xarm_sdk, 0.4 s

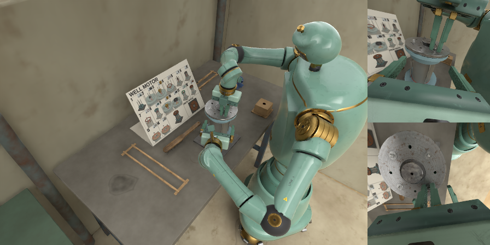R 395 73 236, 0 0 -100, -97 23 0, 9. L 407 120 199, -3 -99 -14, -100 3 0, 108. Base. Camera 374 871 952, 18 -69 -70, -97 -24 -1
right.set_servo_cartesian([395.4, 72.8, 236.3, -179.9, 0.1, -103.1])
right.set_gripper_position(72)
left.set_servo_cartesian([407.1, 119.6, 199.3, -178.8, -82.2, -93.2])
left.set_gripper_position(837)
base.move(0.0, 0.0, 0.0)

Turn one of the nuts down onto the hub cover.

right.set_servo_cartesian([394.8, 72.0, 236.4, -180.1, -0.2, -101.9])
right.set_gripper_position(188)
left.set_servo_cartesian([407.2, 119.4, 199.5, -178.7, -82.1, -93.3])
base.move(-0.1, 0.0, 0.0)
